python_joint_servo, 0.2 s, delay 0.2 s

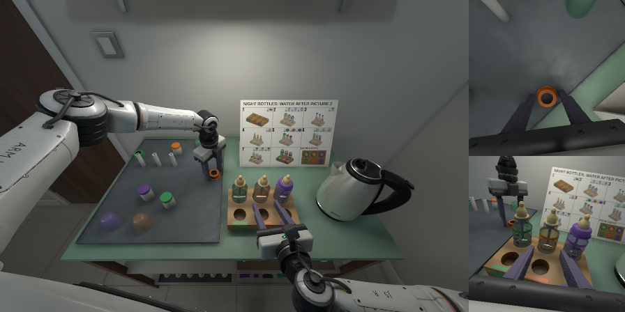R joints 43 37 -98 128 -27 -75 -93, 427 -32 72, 85 31 -42, 35 -94 0, 63. L joints 91 24 -118 66 -77 65 104, 566 197 26, 0 0 -100, 91 -42 0, 64. Torso joints 384. Base. Head 12 44. Camera 150 17 557, 70 15 -69, 21 -98 0
right.servo_j([0.746, 0.643, -1.713, 2.231, -0.476, -1.316, -1.626])
right.gripper.move(0.063)
left.servo_j([1.595, 0.426, -2.067, 1.156, -1.336, 1.141, 1.807])
left.gripper.move(0.064)
torso.move(0.384)
base.move(0.000, 0.000, 0.000)
head.move(0.208, 0.768)

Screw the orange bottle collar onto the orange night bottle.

left.gripper.move(0.043)
head.move(0.206, 0.767)
